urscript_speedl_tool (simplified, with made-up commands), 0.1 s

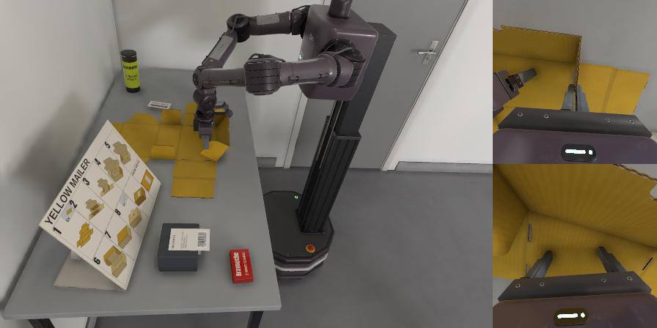R -95 841 1162, -1 100 0, 41 0 -91, 90. L -74 770 1004, 5 100 1, 8 1 -100, 3. Base. Camera 855, 7 64 76, 99 -11 0

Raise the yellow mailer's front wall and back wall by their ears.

right: speedl(in_tool([0.000, 0.000, 0.000, 0.00, 0.00, 0.00]), a=5)
right: rq_move(46)
left: speedl(in_tool([-0.007, -0.002, 0.005, 0.01, -0.03, 0.02]), a=5)
left: rq_move(185)
set_base([0.000, 0.000, 0.00])
